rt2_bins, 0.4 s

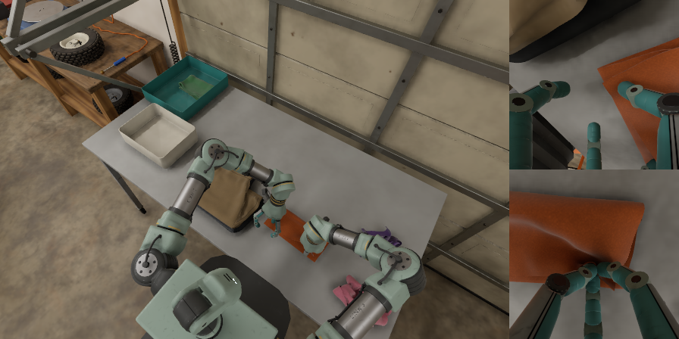R 462 -85 842, 9 0 -100, -50 -86 -5, 0, tips 0 -4 149, 9 7 149, -7 2 147. L 436 98 855, -34 0 -94, 94 -1 -34, 65, tips 0 40 147, 35 -20 147, -35 -21 147. Base. Camera 30 -130 1959, 45 33 -83, 58 -81 0

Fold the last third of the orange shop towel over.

0 128 127 129 127 130 128 255 128 128 128 128 128 128 128 128 128 128 128 128 128 128 128 138 128 128 128 128 128 128 128 128 128 128 128 128
